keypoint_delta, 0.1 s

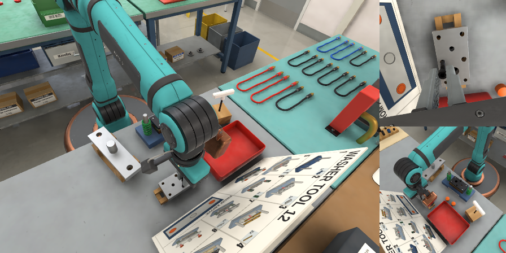R 14 495 226, 0 100 0, -64 0 77, 12. Camera 575, 5 77 63, 100 -6 0

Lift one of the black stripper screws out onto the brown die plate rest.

R500504500494501507506501492
